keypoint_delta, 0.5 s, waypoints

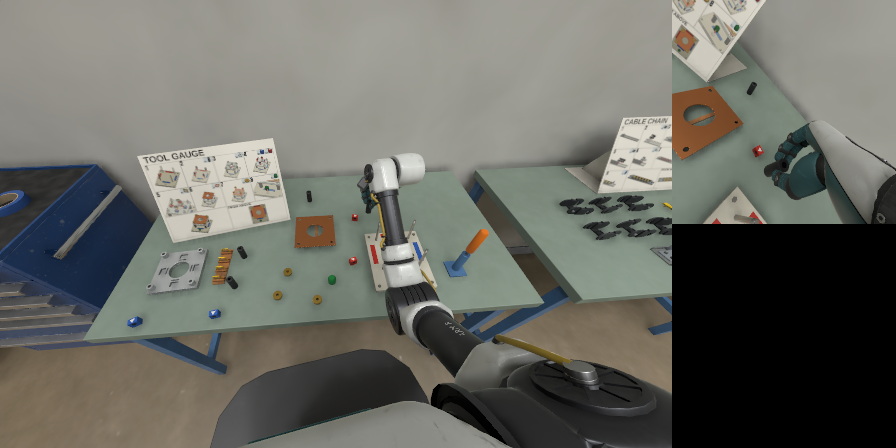R 112 510 544, -1 100 1, -38 -1 93, 11, tips 16 32 124, 23 58 125, 6 59 125, -10 41 57, -21 40 52. Base. Head -12 48. Camera 1502, 0 75 66, 100 0 0

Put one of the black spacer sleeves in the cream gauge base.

R531473442495500508505500488t500512496i499496499m500493497r500502498l500501499
